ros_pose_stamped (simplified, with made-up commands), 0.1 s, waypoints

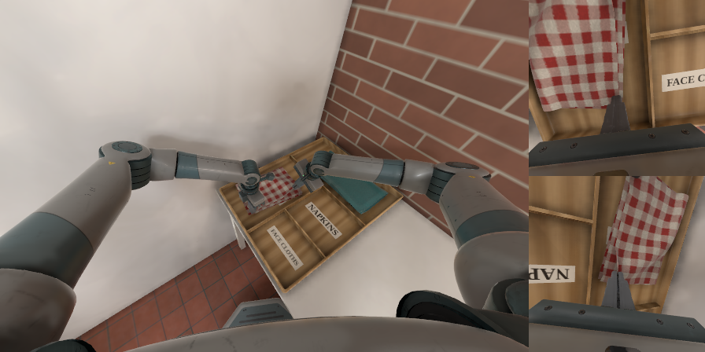R 640 -218 852, 32 16 -93, 83 42 36, 2. L 555 -6 822, 0 0 -100, -89 -46 0, 0. Base. Head -7 51. Camera 132 -10 1579, 63 -7 -78, -11 -99 0
right_pose: {position: {x: 0.6404, y: -0.2178, z: 0.8515}, orientation: {x: 0.514, y: 0.839, z: 0.155, w: 0.094}}
right_gripper: {position: 0.0019}
left_pose: {position: {x: 0.5551, y: -0.0059, z: 0.8225}, orientation: {x: 0.853, y: -0.522, z: 0.001, w: 0.001}}
left_gripper: {position: 0.0000}
base: {forward: 0.0000, left: 0.0000, turn_left: 0.000}
head: {pan: -0.114, tilt: 0.884}

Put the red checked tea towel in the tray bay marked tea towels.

right_pose: {position: {x: 0.6380, y: -0.2204, z: 0.8412}, orientation: {x: 0.513, y: 0.837, z: 0.164, w: 0.099}}
right_gripper: {position: 0.0000}
left_pose: {position: {x: 0.5545, y: -0.0051, z: 0.8195}, orientation: {x: 0.853, y: -0.522, z: -0.001, w: 0.001}}
base: {forward: -0.0003, left: -0.0001, turn_left: 0.000}
